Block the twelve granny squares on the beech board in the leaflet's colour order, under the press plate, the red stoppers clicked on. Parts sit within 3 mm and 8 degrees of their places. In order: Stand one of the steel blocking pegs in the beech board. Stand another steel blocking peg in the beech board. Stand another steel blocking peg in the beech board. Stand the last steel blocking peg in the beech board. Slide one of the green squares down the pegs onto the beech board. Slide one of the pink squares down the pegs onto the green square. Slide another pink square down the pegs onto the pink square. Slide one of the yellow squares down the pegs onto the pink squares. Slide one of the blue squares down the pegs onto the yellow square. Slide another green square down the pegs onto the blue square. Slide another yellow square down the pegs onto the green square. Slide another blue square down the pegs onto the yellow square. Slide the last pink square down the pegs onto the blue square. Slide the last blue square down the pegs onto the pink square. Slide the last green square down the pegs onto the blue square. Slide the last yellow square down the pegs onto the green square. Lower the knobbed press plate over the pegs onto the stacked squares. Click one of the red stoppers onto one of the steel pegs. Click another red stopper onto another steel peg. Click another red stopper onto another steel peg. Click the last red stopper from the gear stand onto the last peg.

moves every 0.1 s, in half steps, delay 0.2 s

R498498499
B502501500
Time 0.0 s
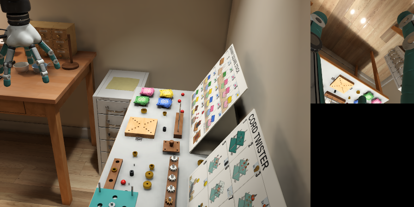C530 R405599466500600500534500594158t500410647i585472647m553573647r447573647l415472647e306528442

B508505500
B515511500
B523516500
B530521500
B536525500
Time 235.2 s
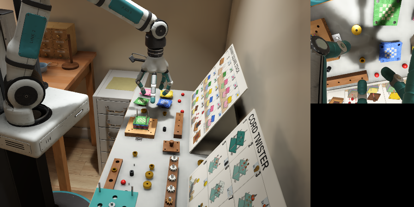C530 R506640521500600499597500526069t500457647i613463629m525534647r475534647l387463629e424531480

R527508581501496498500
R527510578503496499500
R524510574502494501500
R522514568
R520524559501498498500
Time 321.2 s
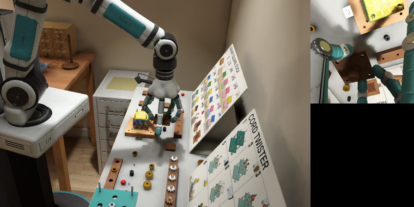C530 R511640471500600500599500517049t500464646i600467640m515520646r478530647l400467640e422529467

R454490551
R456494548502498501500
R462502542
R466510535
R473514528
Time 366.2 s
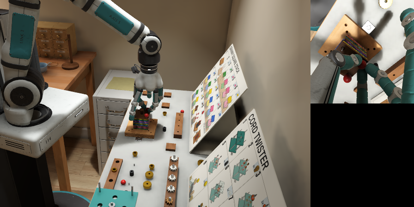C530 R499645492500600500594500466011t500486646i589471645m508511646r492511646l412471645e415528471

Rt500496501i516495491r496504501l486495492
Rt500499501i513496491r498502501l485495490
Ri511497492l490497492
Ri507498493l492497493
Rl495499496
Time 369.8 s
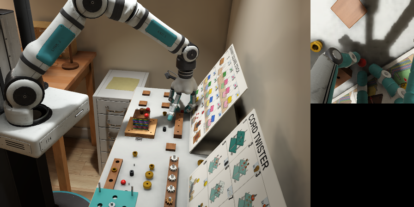C530 R535661519500600500598500480023t500481647i613464629m512515647r489516646l387464629e452547488

R497500498
R497502498
R498504499
hold
R497500501
R496500500
hold
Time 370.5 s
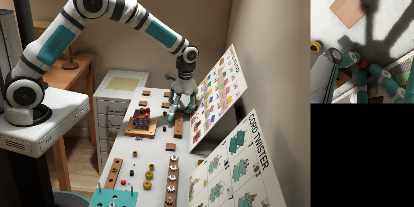C530 R535662519500600500598500480023t500481647i613464629m512515647r489516646l387464629e452548488

R498500499
hold
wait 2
Rt500504500m498498500r502497500
Rt500505500m497496500r503496500
Rt500505500m497496500
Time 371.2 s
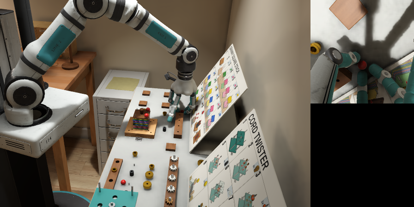C530 R535663519500600500598500480023t500481647i613464629m512515647r489516646l387464629e452548488

Rt500505500m497496500r503496500
Rt500505500m497496500r503496500
Rt500501500m496496500r502498500
Rt500503498i499500501m498498498r502498498l501500501
Rt500507496i496501504m496496496r503495496l503501503
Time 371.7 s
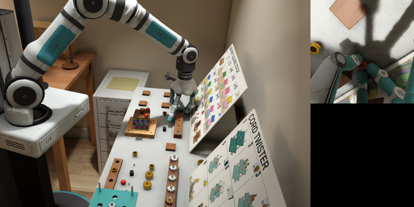C530 R535663519500600500598500480012t500487647i613464629m509512647r491512647l387464629e452548488

Rt500508495i494502505m497496496r504495496l506502505
Rt500508496i494502506m496495497l507502506
Ri494502505m496495497r504495497l506502505
Ri494502505l506502505
Ri494502505l506502505
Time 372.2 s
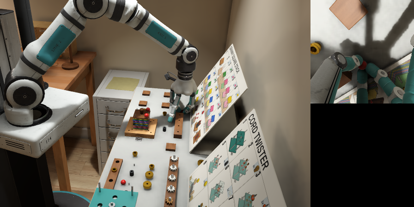C530 R535663519500600500598500480010t500488646i608465634m508511647r492511647l392465634e452548488

R497496498i494502504l506502504
hold
R498492499
R498488499i496501503l504501502
R498484499i494502503l506502503
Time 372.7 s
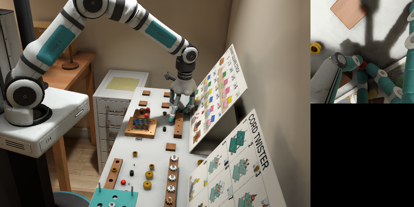C530 R534663519500600500598500480010t500488647i599468640m508511647r492511647l401468640e452548488

R498480499i495501503l506502503
R499478497i499500500l505502503
R499480497i498500501l505502502
R497482498
R496482500
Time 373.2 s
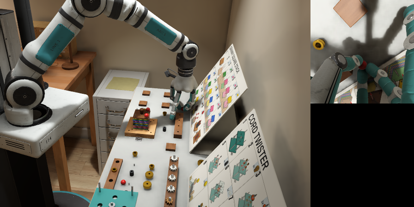C530 R535659519500600500598500480010t500488647i594469643m508511647r492511647l407470643e451546487

R497478501
R498474499
R497470498
R497470498
R498468499
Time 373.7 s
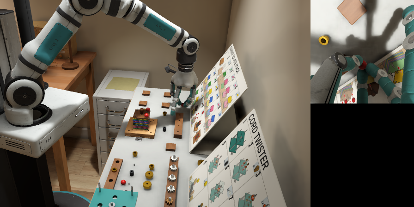C530 R535653519500600500598500480010t500488647i592470644m508511647r492511647l411471645e448544486

R496468500
R490468496500494500500
R482470491500486500500
R476474485500478500500
R468480483500474500500
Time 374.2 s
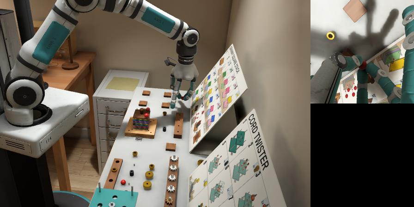C530 R534646519500600500598500482010t500488647i592470644m508511647r492511647l411471645e446542485

R467486482500470500500
R463490479500468500500
R463492479500468500500
R464492478500470500500
R464494478499468502500
